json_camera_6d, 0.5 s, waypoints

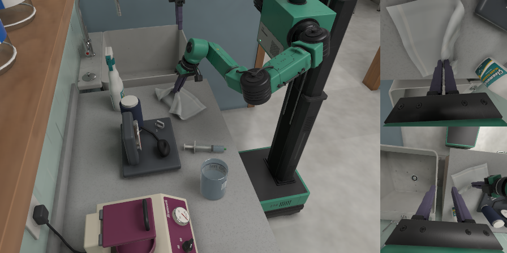R -46 -434 1228, 0 72 69, 20 68 -71, 40. L -58 -155 1238, -36 59 72, -78 24 -58, 4. Camera 812, 0 -72 -69
{"right": {"position": [-0.046, -0.434, 1.228], "rotation": [0.979, -0.141, 0.144, 0.202, 0.678, -0.707], "gripper": 0.040}, "left": {"position": [-0.058, -0.155, 1.238], "rotation": [0.516, 0.773, -0.369, -0.775, 0.239, -0.584], "gripper": 0.004}}

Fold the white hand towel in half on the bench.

{"right": {"position": [-0.046, -0.434, 1.228], "rotation": [0.980, -0.140, 0.144, 0.201, 0.678, -0.707], "gripper": 0.040}, "left": {"position": [-0.014, -0.163, 1.278], "rotation": [0.470, 0.783, -0.408, -0.732, 0.088, -0.675], "gripper": 0.006}}
